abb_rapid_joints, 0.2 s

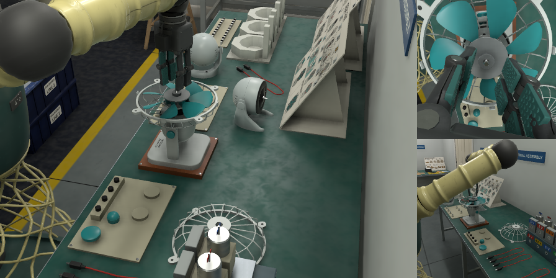R joints 121 23 76 110 116 80 20, 603 69 236, 0 0 -100, 87 -49 0, 37. Torso joints 531. Base. Camera 858 -1042 844, -13 81 -57, 99 15 -1
MoveAbsJ [120.6,23.3,76.0,110.3,116.1,80.1,20.2], vmax, fine, tool0;
g_MoveTo 37.0;
Set_torso [531.4];
Set_base [0.0,0.0,0.0];

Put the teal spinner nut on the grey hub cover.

MoveAbsJ [120.7,25.6,77.0,112.0,116.1,81.4,13.7], vmax, fine, tool0;
